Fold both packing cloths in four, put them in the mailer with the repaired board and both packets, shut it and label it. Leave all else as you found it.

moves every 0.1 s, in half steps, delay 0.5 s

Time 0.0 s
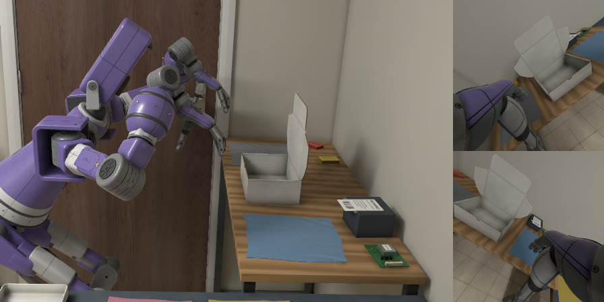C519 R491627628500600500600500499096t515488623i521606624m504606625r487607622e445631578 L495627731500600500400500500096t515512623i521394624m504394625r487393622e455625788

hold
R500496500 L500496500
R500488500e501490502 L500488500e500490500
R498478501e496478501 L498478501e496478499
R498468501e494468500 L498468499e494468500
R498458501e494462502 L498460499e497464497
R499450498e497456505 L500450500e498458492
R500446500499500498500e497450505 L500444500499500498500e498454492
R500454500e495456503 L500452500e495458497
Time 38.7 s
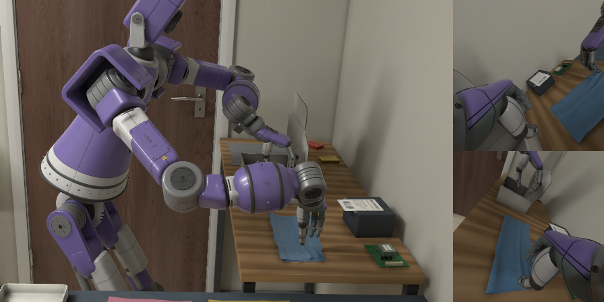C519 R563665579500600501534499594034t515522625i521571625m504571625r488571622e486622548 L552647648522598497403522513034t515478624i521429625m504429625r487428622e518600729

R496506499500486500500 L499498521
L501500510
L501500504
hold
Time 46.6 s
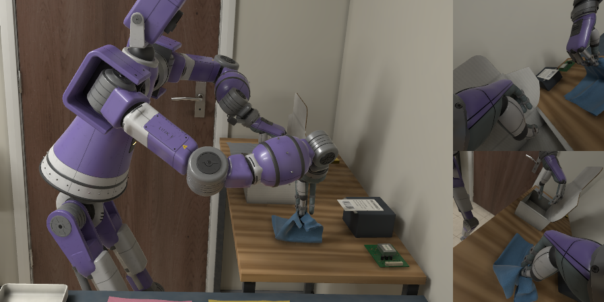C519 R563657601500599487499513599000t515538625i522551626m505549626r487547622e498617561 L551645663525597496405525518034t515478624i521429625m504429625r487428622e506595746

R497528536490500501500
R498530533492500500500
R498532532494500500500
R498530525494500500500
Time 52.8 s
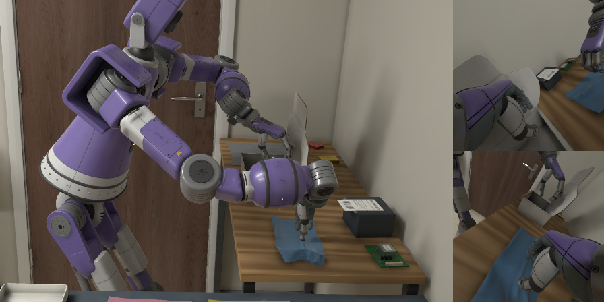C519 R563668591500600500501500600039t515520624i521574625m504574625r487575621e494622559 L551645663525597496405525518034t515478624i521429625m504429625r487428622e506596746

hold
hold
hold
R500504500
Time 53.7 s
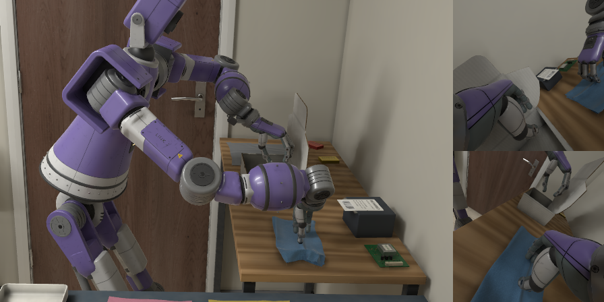C519 R562674596500600500501500600039t515520624i521574625m504574625r487575621e494624561 L551645663525597496405525518034t515478624i521429625m504429625r487428622e506596746

R500506500
R500508500
hold
Ri501500501m500501501
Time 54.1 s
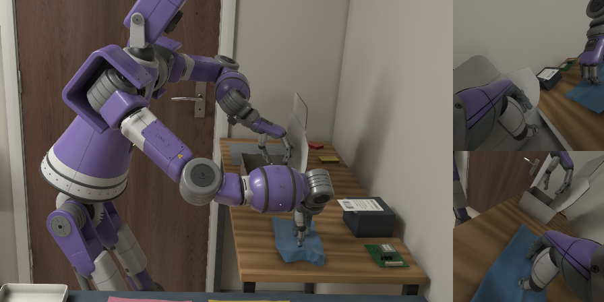C519 R562676596500600500501500600039t515520624i521574625m504574625r487575621e494625562 L551645663525597496405525518034t515478624i521429625m504429625r487428622e506596746

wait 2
Rt500505500i500495500m500496500r500496500
Ri500494500m500495500
R500506500i500494500m500495500r500496500
R499506498t500504500i500494500m500495500r500496500
Rt500504500i500494500m500495500r500496500
R499506498498500501500t500504500i500493499m500495500r500496500
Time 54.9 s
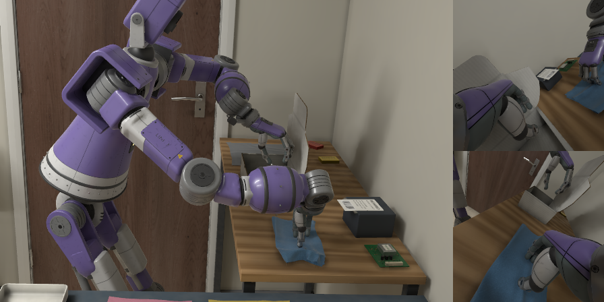C519 R563677596500600500501500600039t515519624i521573626m504573625r487575621e494625562 L551645664525597496405525518034t515478624i521429625m504429625r487428622e506596746

Rt500504500i500493499m500495500r500496500
Rt500504500i500494500m500495500r500496500
R498506499t500505500i500496500m500495500r500496500
Rt500505500i500495500m500495500r500496500
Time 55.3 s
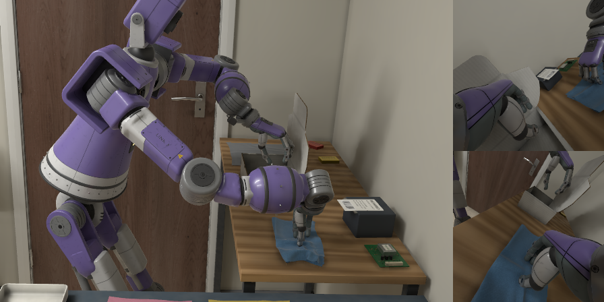C519 R563677597500600500501500600029t515523624i521568626m504568625r487570621e495625563 L551645664525597496405525518034t515478624i521429625m504429625r487428622e506596746

R499508498t500505500i500495500m500495500r500496500
Rt500506500i500495500m500495500r500496500
Rt500507500i500494500m500495500r500496500
R498506501t500507499i500494499m500495500r500496500
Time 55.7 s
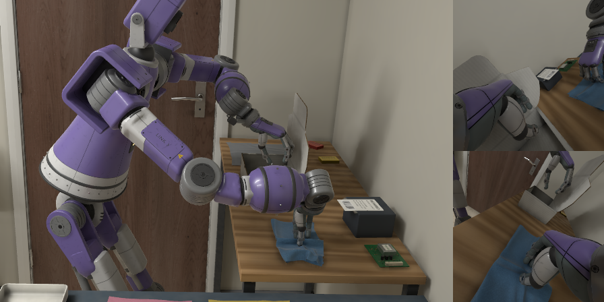C519 R563677597500600500501500600019t515527624i521560625m504561625r487565621e495625563 L551645663525597496405525518034t515478624i521429625m504429625r487428622e506596746

Rt500508499i500493498m500495500r500496500
Rt500507500m500495500r500496500
Rt500504499i499498500m500499500r500493500
R499508498t501510497i499494498m500497498r500492500
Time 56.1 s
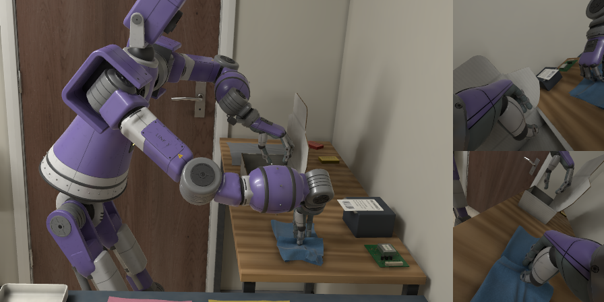C519 R563677596500600500501500600009t515531625i521555626m504555625r487559621e495625563 L551645664525597496405525518034t515478624i521429625m504429625r487428622e506596746

Rt501515495i499490497m501495498
Rm501495498
hold
hold
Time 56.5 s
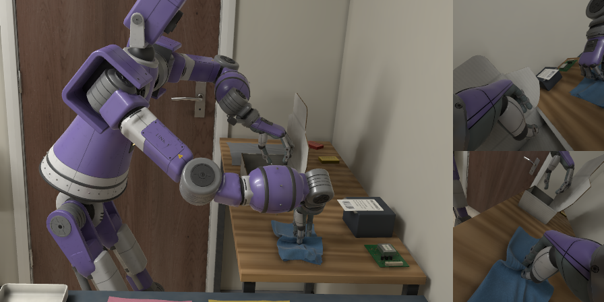C519 R563676597500600499501501600001t515535625i522551626m504550626r487554621e494625562 L551645664525597496405525518034t515478624i521429625m504429625r487428622e506596746

R499498498t501516495i498491497m500495498
R499488498t502520493i498489496m500494497
R499472498t502520493
R498460499t502520493i498488495
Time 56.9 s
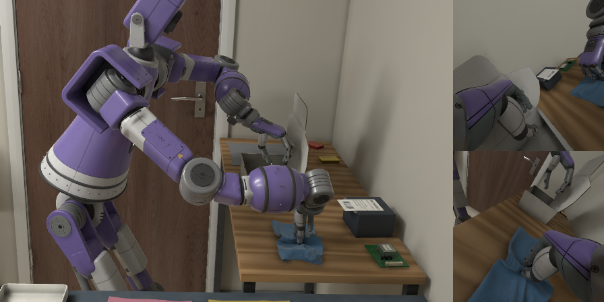C519 R563677596500600499501501600000t515536625i522549625m504549626r487547621e495625562 L551645664525597496405525518034t515478624i521429625m504429625r487428622e506596746

R498458499m501494497
R497458497
R497456497
R497454497502500501500
R497456497
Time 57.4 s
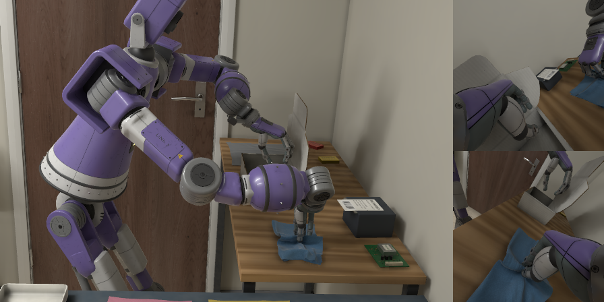C519 R563674596500600499501501600000t515537625i522549625m504549626r487547621e494624561 L551645663525597496405525518034t515478624i521429625m504429625r487428622e506596746

R499460496
R499458496
R499458496
R499460496
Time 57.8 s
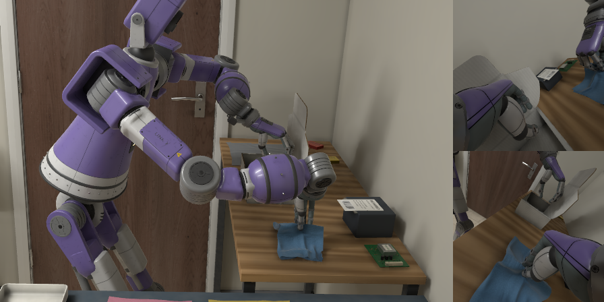C519 R562664596500600499502501600000t514537625i521549625m504549626r487547621e494622559 L551645663525597496405525518034t515478624i521429625m504429625r487428622e506596746

R499468498
R499476498
R498484499
hold
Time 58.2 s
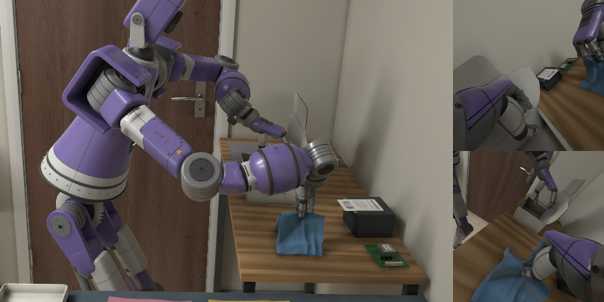C519 R561655595500600500502500600000t514538625i521549625m504549626r487547621e495619557 L551645664525597496405525518034t515478624i521429625m504429625r487428622e506596746

hold
hold
hold
hold
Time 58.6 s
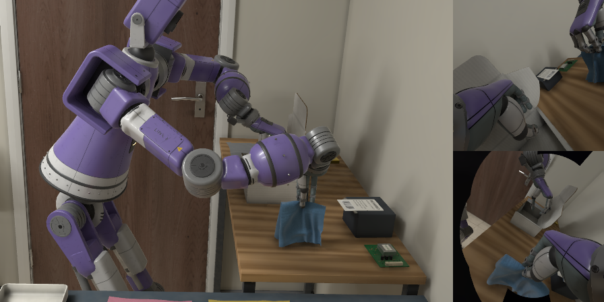C519 R561648594500600500501500600000t514538625i521549625m504549626r487547621e496617556 L551645664525597496405525518034t515478624i521429625m504429625r487428622e506596746

hold
hold
hold
hold
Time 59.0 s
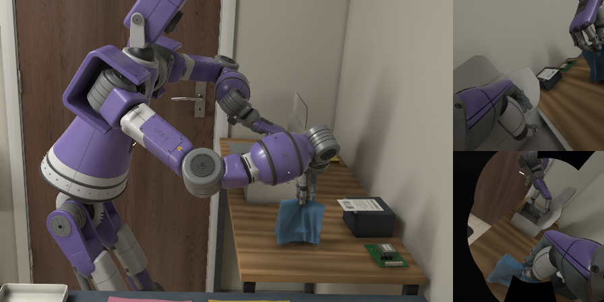C519 R561647594499600500501500600000t514538625i521549625m504549626r487547621e496617556 L551645663525597496405525518034t515478624i521429625m504429625r487428622e506596746

hold
hold
hold
hold
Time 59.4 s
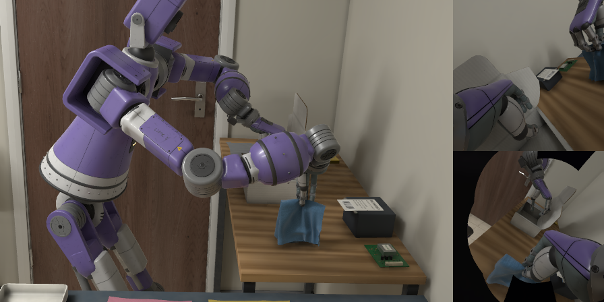C519 R561647594499600500501500600000t514538625i521549625m504549626r487547621e496617556 L551645663525597496405525518034t515478624i521429625m504429625r487428622e506596746

hold
hold
hold
hold
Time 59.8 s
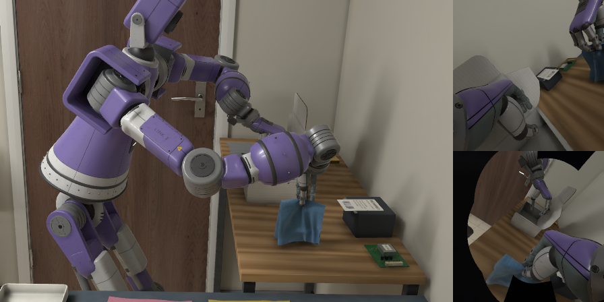C519 R561647594499600500501500600000t514538625i521549625m504549626r487547621e496617556 L551645663525597496405525518034t515478624i521429625m504429625r487428622e506596746

hold
R499500498498500501500
R498502494496500499500
R499502490491500498500
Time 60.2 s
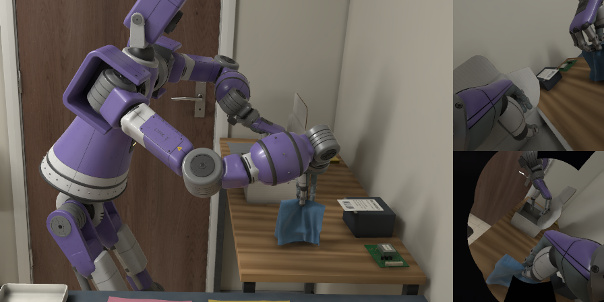C519 R561647594499600500501500600000t514537625i521549625m504549626r487547621e496617556 L551645663525597496405525518034t515478624i521429625m504429625r487428622e506596746

R498508486485500500500
R497510488479498499500
R495516503477498500500
R497520521479500499500
R498516533484500500500
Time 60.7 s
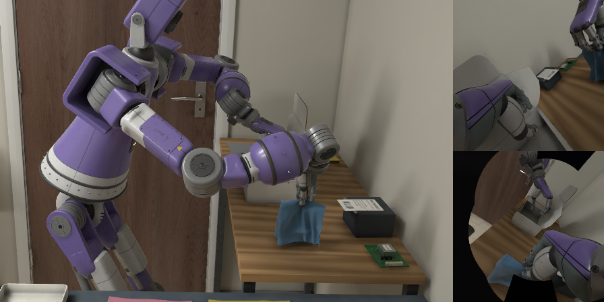C519 R561647593500600498502502600000t514537625i521549625m504549626r487547621e496616556 L551645664525597496405525518034t515478624i521429625m504429625r487428622e506596746

R499510542488500501500
R499504544492500500500
R501502543494500500500
R501504543496500499500
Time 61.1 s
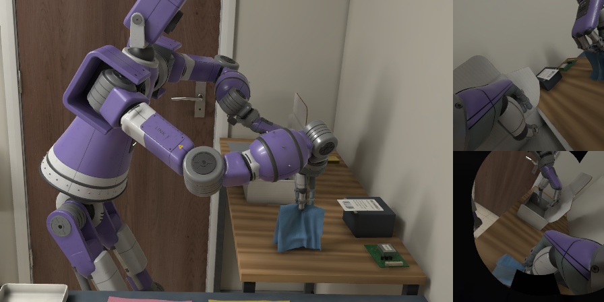C519 R560650592500599484501516599000t514538625i521549625m504549626r487546621e496616555 L551645663525597496405525518034t515478624i521429625m504429625r487428622e506596746

R500510539498500499500
R499514537498500499500
R502518539
R501520537
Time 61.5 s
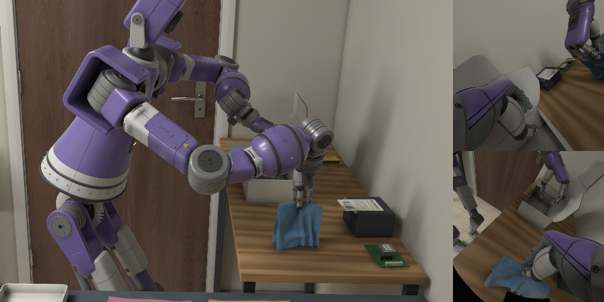C519 R560652600500597475501525597000t514538625i521549625m504549626r487546621e499616560 L551645663525597496405525518034t515478624i521429625m504429625r487428622e506596746

R500522533
R499526529
R499530529500500500500
R499532527
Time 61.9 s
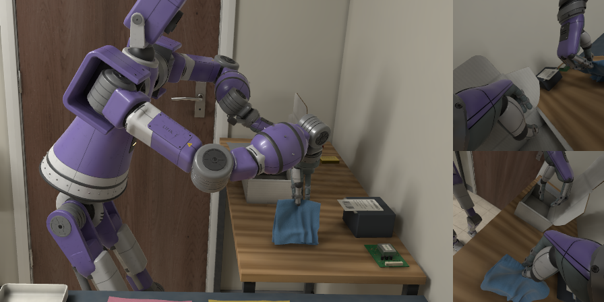C519 R560654609500596473501527596000t514538625i521549625m504549626r487546621e501617565 L551645663525597496405525518034t515478624i521429625m504429625r487428622e506596746

R499532527
R501532527
R501534527
R502530522
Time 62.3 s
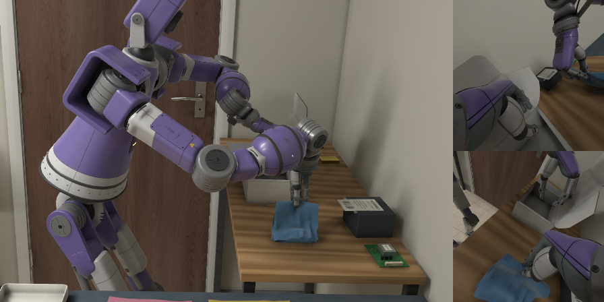C519 R561659616500596473501527596000t514538625i521549625m504549626r487546621e502619570 L551645663525597496405525518034t515478624i521429625m504429625r487428622e506596746

R500526516
R501520512
R500516506
hold
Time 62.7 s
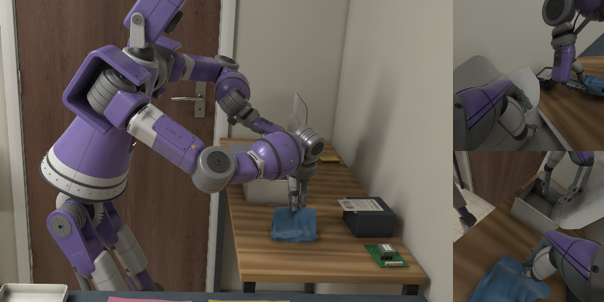C519 R561666622500596473501527596000t514538625i521549625m504549626r487546621e502621574 L551645663525597496405525518034t515478624i521429625m504429625r487428622e506596746

hold
R500500500
hold
Rm500494497r500501500
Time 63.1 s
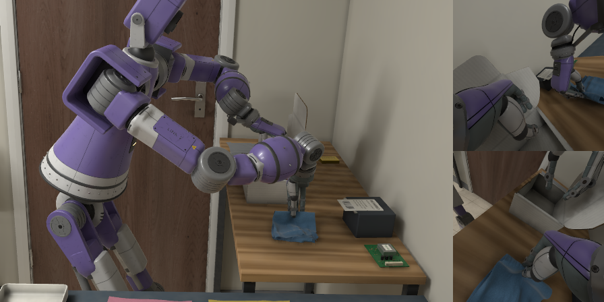C519 R561671625500596473501527596000t514538625i521549625m504549626r487546621e502623578 L551645663525597496405525518034t515478624i521429625m504429625r487428622e506596746

R501498502504500501500t502511496i500497499m500502499r499507501
R501498502509500502500t501494499i500513501m500511499r499517501e498498492
R501498502516500500500t501482500i500520501m500522501r500527502e494502485
R499498502523500500500t501479500i499524499m500518500r500518500
R497500505525500500500t500486500i500516499m500514500r501508499
R498500507525500500500i500507499m500507499r501504499
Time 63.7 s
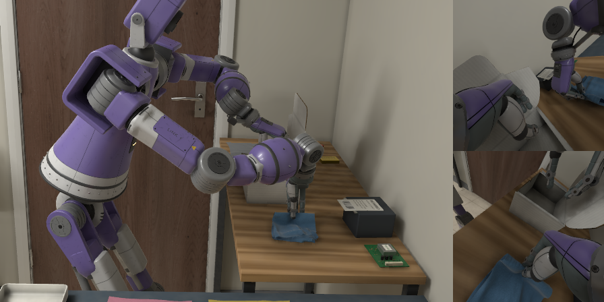C519 R561672625500596473501527596000t514538625i521549625m504549626r487547621e502624578 L551645663525597496405525518034t515478624i521429625m504429625r487428622e506596746

R496500507525500500500t500499500
R496500507523500500500
R498500507523500500500
R498498507521500501500
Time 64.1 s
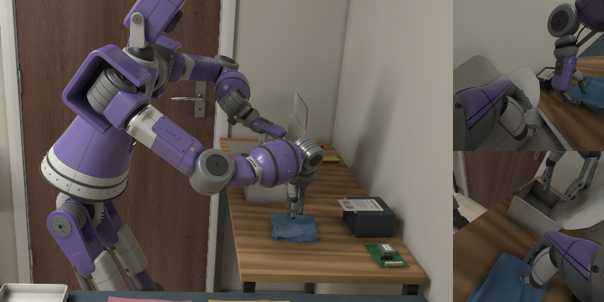C519 R561672626500599484501516599030t515523625i521568626m504568626r487571623e500624576 L551645664525597496405525518034t515478624i521429625m504429625r487428622e506595746

R498498507515500500500
R499498504510500499500
R499500502
hold
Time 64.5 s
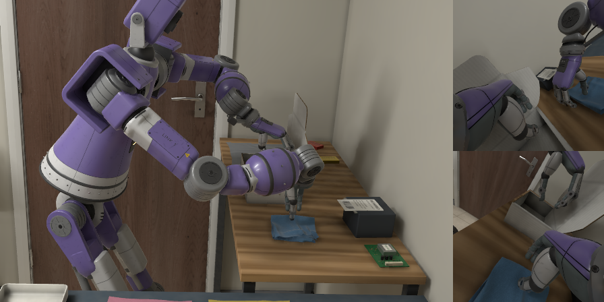C519 R560672628500600501501499600042t515518624i521575625m504575625r488575622e497628574 L551645663525597496405525518034t515478624i521429625m504429625r487428622e506595746

hold
hold
R499492496501508502500t500498500i500502500m500502500r500502500
R496480493502516501500
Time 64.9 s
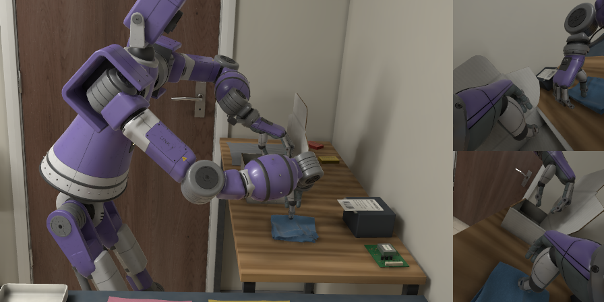C519 R560671630500599513501487599042t515518624i521575625m504575625r488575622e495630574 L551645663525597496405525518034t515478624i521429625m504429625r487428622e506595746

R491466488502524499500t500499500i500501500
R488458487502530499500
R486456485504534499500
R483458484504536499500
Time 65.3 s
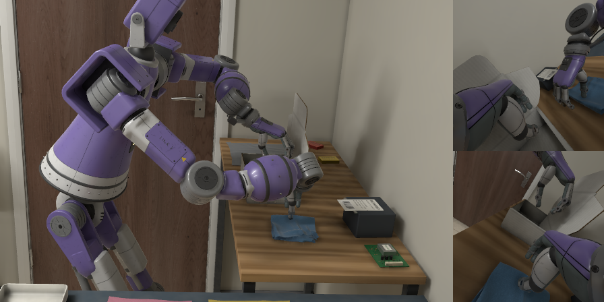C519 R559671630500599514501486599042t515518624i521575625m504575625r488575622e495630574 L551645664525597496405525518034t515478624i521429625m504429625r487428622e506595746

R484468486504536499500
R489476488504536499500
R489480490502536499500
R489478490502534499500
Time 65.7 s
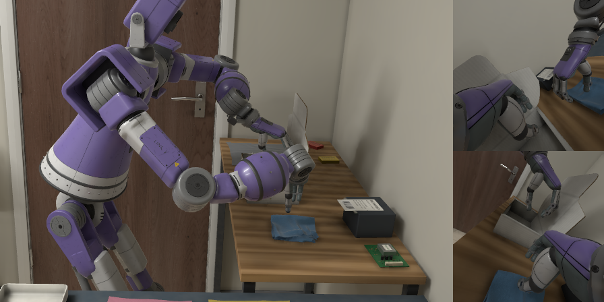C519 R558664628503599515521485597045t515517624i521577625m504577625r488577622e491633568 L551645663525597496405525518034t515478624i521429625m504429625r487428622e506595746

R490480492501534498500
R488484493499536498500
R489484490499536498500
R491484490501534498500
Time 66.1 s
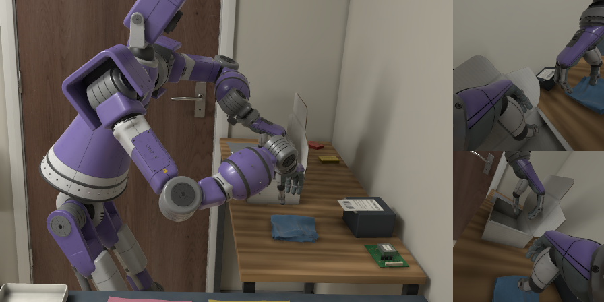C519 R555657625508598516545482587045t515517624i521577625m504577625r488577622e483636561 L551645663525597496405525518034t515478624i521429625m504429625r487428622e506595746

R491486490501534498500
R490488492499534498500
R490488494499536498500
R490488492499536498500
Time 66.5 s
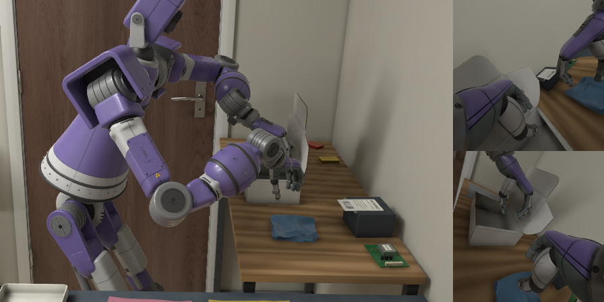C519 R552653623514598513566481573045t515517624i521577625m504577625r488577622e477639558 L551645663525597496405525518034t515478624i521429625m504429625r487428622e506595746

R490490494502534499500
R491490496502534499500
R490490494499536498500
R493488496499536498500
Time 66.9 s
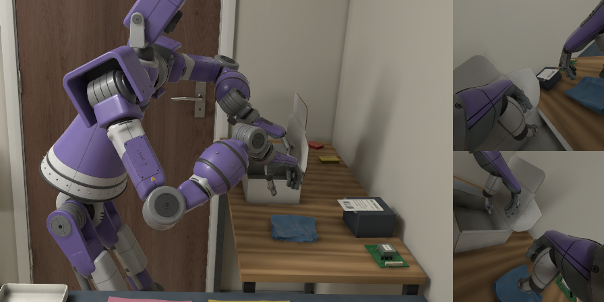C519 R550650621518598510582479553045t515517624i521577625m504577625r488577622e473642559 L551645663525597496405525518034t515478624i521429625m504429625r487428622e506595746

R493490496499536498500
R493494498499536498500
R493494498499536498500
R493494498499534498500
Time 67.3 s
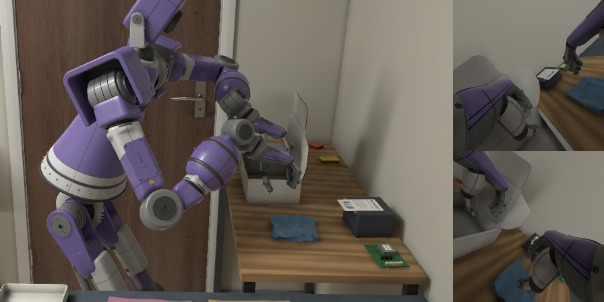C519 R548648620521598506593478530045t515517624i521577625m504577625r488577622e471645564 L551645663525597496405525518034t515478624i521429625m504429625r487428622e506595746

R494496500499534498500
R496498499499534498500
R498498501499532498500
R498500501499528498500e511500526
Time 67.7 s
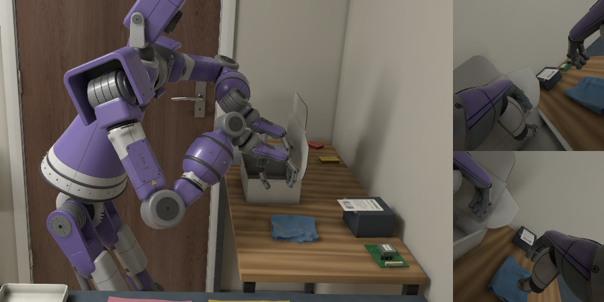C519 R547646619524597500597476503045t515517624i521577625m504577625r488577622e472648571 L551645663525597496405525518034t515478624i521429625m504429625r487428622e506595746

R498500501500520500500e510498516
R500500500500514500500
R500500500500508500500
hold
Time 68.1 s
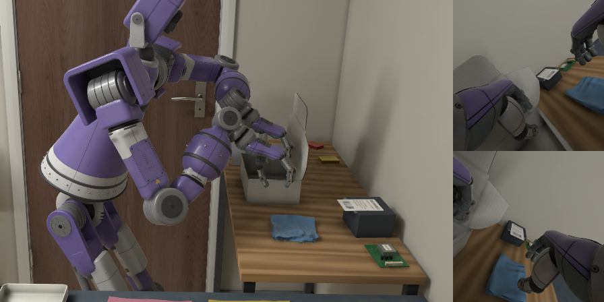C519 R546645618525597494594475479045t515517624i521577625m504577625r488577622e473650579 L551645663525597496405525518034t515478624i521429625m504429625r487428622e506595746

hold
hold
Le492518502
Le484540502
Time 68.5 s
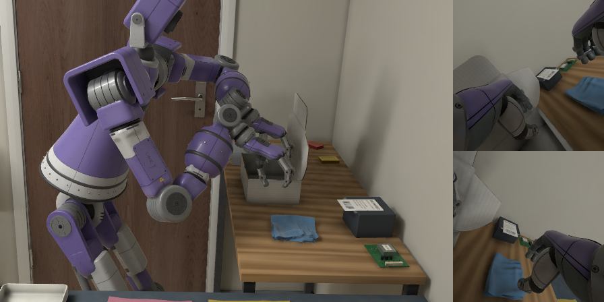C519 R545645618524597491590474466045t515517624i521577625m504577625r488577622e475650583 L551645663525597496405525518034t515478624i521429625m504429625r487428622e506595746

Le482552501
Le481554499
Le478556495
L500500500499500498500e476556494
Le475560490
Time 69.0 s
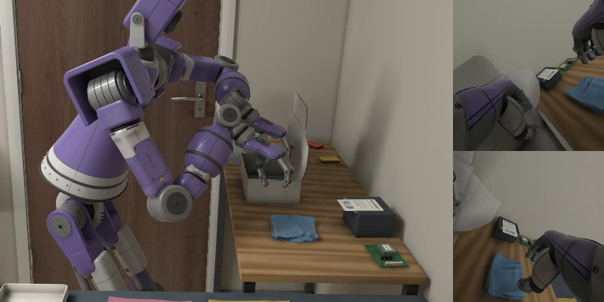C519 R545645618524597491590474465045t515517624i521577625m504577625r488577622e475650584 L551645663525597496405525518034t515478624i521429625m504429625r487428622e505597746

Le475562484
Le474564478
Le470566473
L500500500e466570465
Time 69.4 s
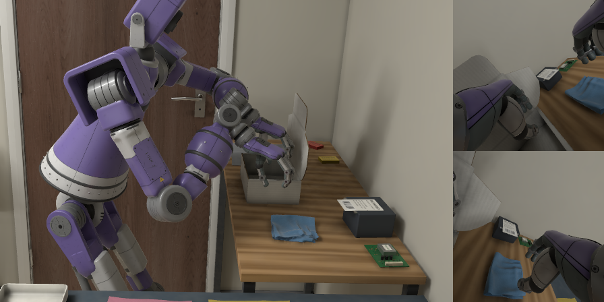C519 R545645618524597491590474465045t515517624i521577625m504577625r488577622e475650584 L551645664525597496405525518034t515478624i521429625m504429625r487428622e501608745

Le465572460
Le462574450
Le462572442
Le462566434
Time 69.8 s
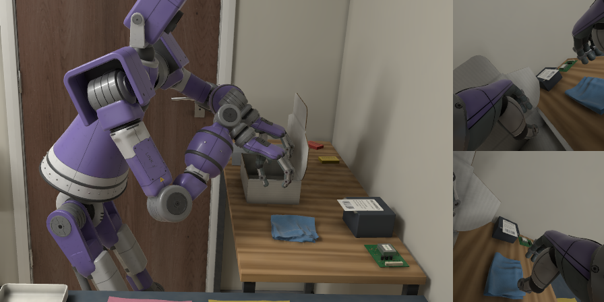C519 R545645618524597491590474465045t515517624i521577625m504577625r488577622e475650584 L551645663525597495405525518034t515478624i521429625m504429625r487428622e496621742

Le459566424
Le460558418
Le462552411
Le462544404
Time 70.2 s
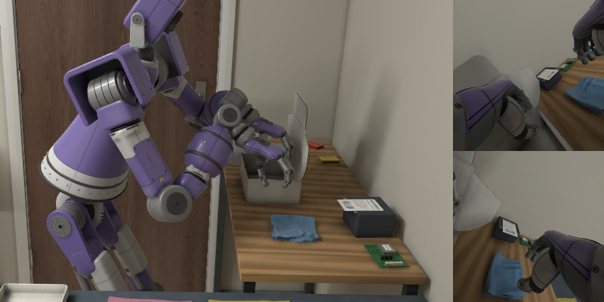C519 R545645618524597491590475465045t515517624i521577625m504577625r488577622e475650584 L551645664525597495405525518034t515478624i521429625m504429625r487428622e488636734

Le465538398
Le466528393
Le470518392
Le481508426
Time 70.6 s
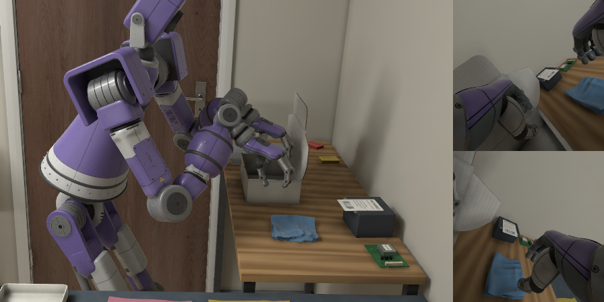C519 R545645618524597491590474465045t515517624i521577625m504577625r488577622e475650584 L551645663525597495405525518034t515478624i521429625m504429625r487428622e479650719

hold
hold
hold
hold
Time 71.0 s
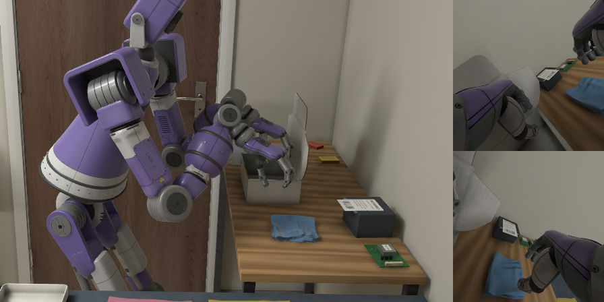C519 R545645618524597491590475465045t515517624i521577625m504577625r488577622e475650584 L551645664525597495405526518034t515478624i521429625m504429625r487428622e471658698

hold
B499503502
B498507506
B498511510
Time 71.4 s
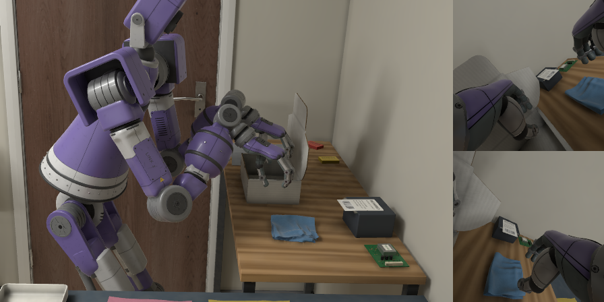C519 R545645618524597491590474465045t515517624i521577625m504577625r488577622e475650584 L551645664525597495405526518034t515478624i521429625m504429625r487428622e469659688

B497516514
B496520518
B494524522
B494527525
B493530528
